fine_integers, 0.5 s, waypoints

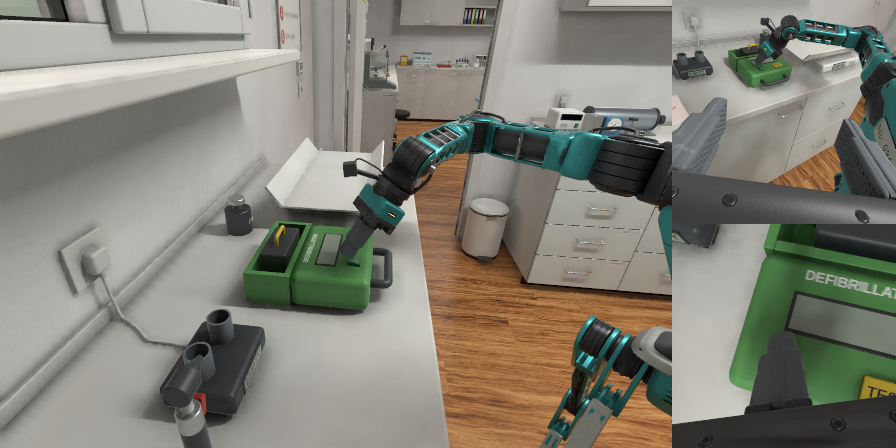R 438 -503 105, 53 -20 -82, -35 -94 1, 0. L 268 93 384, 12 -95 -28, -99 -12 -2, 94. Camera 815 -53 468, -54 -70 -46, -80 61 1
43819,-50350,10528,28532,-5154,8831,0,26775,9309,38423,15133,-13630,11536,9400

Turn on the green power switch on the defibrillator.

43822,-50356,9072,28548,-5140,8829,39,26772,9315,38423,15130,-13630,11538,9400
